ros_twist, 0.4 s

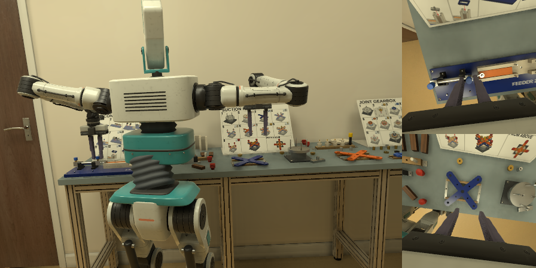R 369 -384 168, 0 0 -100, 23 -97 0, 60. L 230 433 77, 0 0 -100, 22 -98 0, 29. Base. Camera -1052 -458 434, 95 24 -18, 24 -97 -5

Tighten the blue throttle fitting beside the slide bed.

right_twist: {linear: {x: 0.000, y: 0.000, z: 0.000}, angular: {x: 0.00, y: 0.00, z: 0.00}}
right_gripper: {position: 0.060}
left_twist: {linear: {x: 0.000, y: -0.001, z: 0.000}, angular: {x: 0.00, y: 0.00, z: 1.07}}
left_gripper: {position: 0.029}
cmd_vel: {linear: {x: 0.000, y: 0.000}, angular: {z: 0.000}}
